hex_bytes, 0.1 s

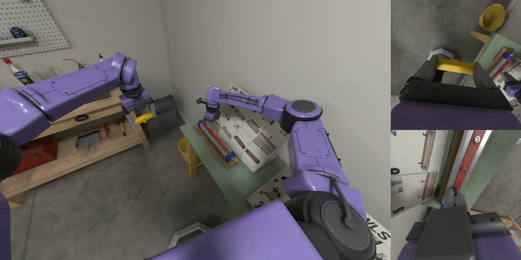R 87 579 527, 0 100 0, -48 0 -88, 8. L -221 402 409, -1 100 0, 75 0 66, 83. Base. Camera 688, 0 76 65, 100 0 0

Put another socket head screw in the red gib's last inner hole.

8007FE817800800800FEF800800800800800800383800800800
